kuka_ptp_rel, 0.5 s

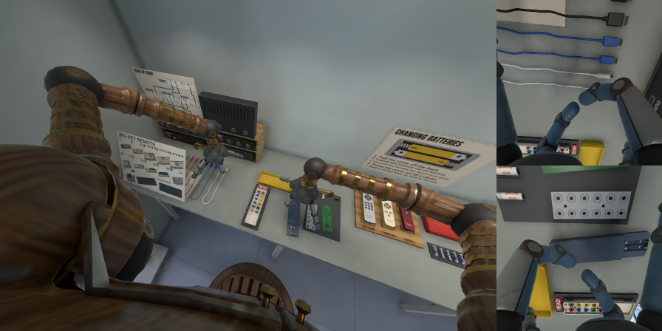R joints 39 72 -108 115 65 -82 -56, 539 -77 69, 0 0 -100, -72 69 0, 20, tips 0 -20 163, 146 0 157, 0 19 163, -146 0 157. L joints 57 99 -127 108 87 -52 -81, 594 382 78, -1 0 -100, 64 77 -1, 7, tips 0 13 163, 146 0 158, 0 -13 163, -146 0 158. Torso joints 400. Base. Head 20 52. Camera 108 28 838, 58 21 -79, 34 -94 0

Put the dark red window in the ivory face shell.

R: PTP_REL {A1 8.16, A2 -0.44, A3 1.68, A4 -3.78, A5 0.62, A6 0.18, A7 6.71}
R: GRIP(22.8)
R: SET_thumb({thumb_x 0.0, thumb_y -1.3, thumb_z 0.1})
R: SET_middle({middle_x 0.0, middle_y 2.3, middle_z 0.0})
L: GRIP(6.9)
